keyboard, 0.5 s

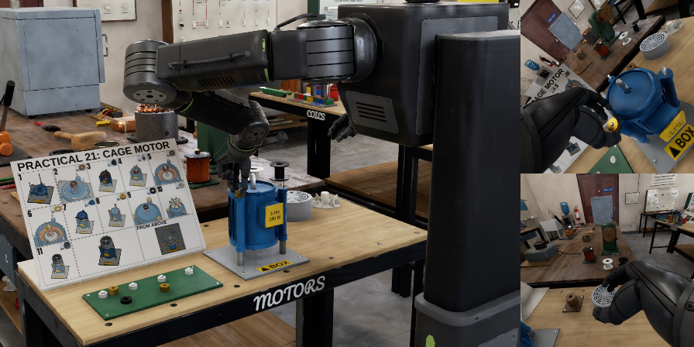R 200 390 1750, -68 71 -19, -27 0 96, 35, tips 13 15 104, 20 63 105, 5 63 105, -8 34 56, -18 33 50. L -51 456 1490, 1 100 0, 43 0 -90, 36, tips 12 -18 105, 21 -72 106, 5 -60 105, -8 -34 55, -18 -33 50. Base. Camera 1412, 0 27 96, 100 1 0

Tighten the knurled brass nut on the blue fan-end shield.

R> d1 L> f4 q15 x6 index -1 12 -1
